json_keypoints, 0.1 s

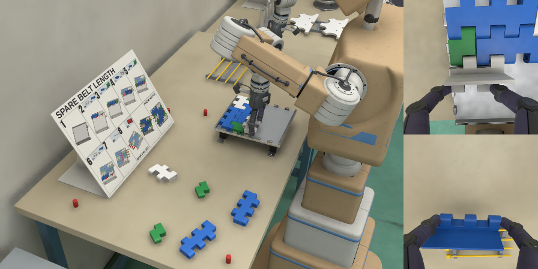R 405 -361 974, 13 0 -99, 0 100 0, 92, tips 0 -55 146, 0 54 147. L 288 77 937, 0 0 -100, 7 -100 0, 50, tips 0 34 145, 0 -33 146. Base. Camera -116 1219 1830, 37 -70 -61, -88 -47 0
{"right": {"points": [389.7, -360.3, 1093.0, 404.6, -416.8, 974.1, 404.9, -304.6, 973.8], "thumb": [0.0, -55.0, 146.3], "index": [0.0, 53.7, 146.9]}, "left": {"points": [287.7, 76.4, 1056.6, 290.4, 41.6, 936.4, 285.4, 111.9, 936.7], "thumb": [0.0, 34.3, 145.5], "index": [0.0, -32.8, 146.2]}, "base": [0.0, 0.0, 0.000]}

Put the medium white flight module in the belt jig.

{"right": {"points": [389.6, -360.2, 1093.2, 404.6, -409.0, 974.4, 404.8, -312.2, 974.0], "thumb": [0.0, -28.2, 145.2], "index": [0.0, 15.9, 142.5]}, "left": {"points": [287.1, 76.9, 1051.7, 289.3, 49.8, 931.6, 285.4, 104.8, 931.7], "thumb": [0.0, 13.1, 140.4], "index": [0.0, -1.2, 136.1]}, "base": [0.1, -0.2, 0.000]}
